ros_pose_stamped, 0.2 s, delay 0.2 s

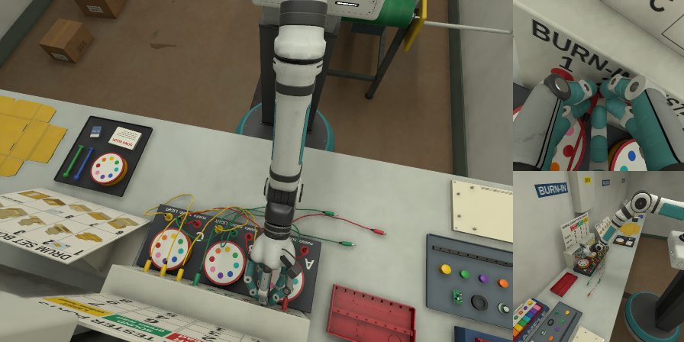R 836 106 145, 86 3 -52, -19 -91 -37, 17, tips 0 -17 147, 15 -5 146, 9 13 146, -10 14 147, -16 -6 147. Base. Camera 808 116 819, -37 -15 -92, -24 97 -6
pose: {position: {x: 0.8357, y: 0.1061, z: 0.1445}, orientation: {x: -0.853, y: 0.177, z: -0.477, w: 0.119}}
gripper: {position: 0.0169}
thumb: {thumb_x: 0.0000, thumb_y: -0.0165, thumb_z: 0.1467}
index: {index_x: 0.0154, index_y: -0.0048, index_z: 0.1463}
middle: {middle_x: 0.0091, middle_y: 0.0129, middle_z: 0.1462}
ring: {ring_x: -0.0096, ring_y: 0.0141, ring_z: 0.1469}
little: {little_x: -0.0162, little_y: -0.0058, little_z: 0.1469}
base: {forward: 0.0000, left: 0.0000, turn_left: 0.000}

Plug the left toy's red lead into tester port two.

pose: {position: {x: 0.8410, y: 0.1043, z: 0.1455}, orientation: {x: -0.851, y: 0.176, z: -0.481, w: 0.120}}
gripper: {position: 0.0023}
index: {index_x: 0.0158, index_y: -0.0049, index_z: 0.1465}
middle: {middle_x: 0.0092, middle_y: 0.0132, middle_z: 0.1464}
ring: {ring_x: -0.0094, ring_y: -0.0030, ring_z: 0.1389}
little: {little_x: -0.0041, little_y: 0.0081, little_z: 0.1379}
base: {forward: 0.0001, left: 0.0001, turn_left: 0.000}
